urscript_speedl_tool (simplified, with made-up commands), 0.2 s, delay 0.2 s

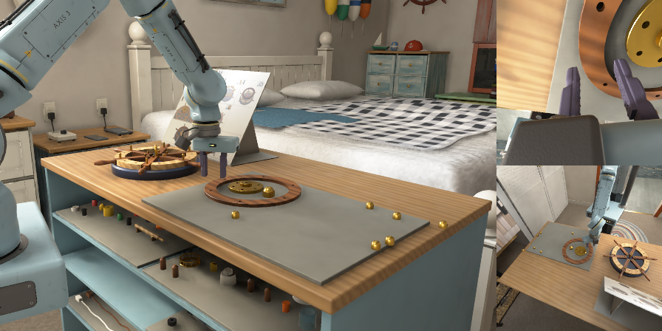R -98 285 1033, 0 100 -1, 96 -1 -28, 36. Base. Camera 332, 0 25 97, 100 -1 0

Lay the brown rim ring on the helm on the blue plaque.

speedl(in_tool([0.001, 0.001, 0.052, 0.00, 0.00, 0.00]), a=5)
rq_move(127)
set_base([0.000, 0.000, 0.00])
